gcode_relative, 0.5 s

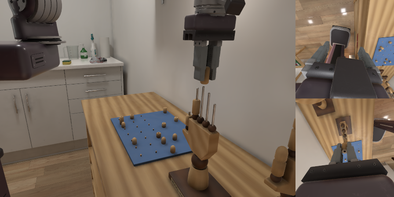R -129 -611 308, 0 1 -100, -25 97 0, 18. L 346 -48 276, 0 0 -100, 0 -100 0, 94. Base. Camera -555 -450 394, 95 -7 -31, -8 -100 0

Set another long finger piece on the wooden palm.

T1 G91 G1 X2.5 Y0.7 Z-7.2 A0.0 B0.0 C0.0 S0.0
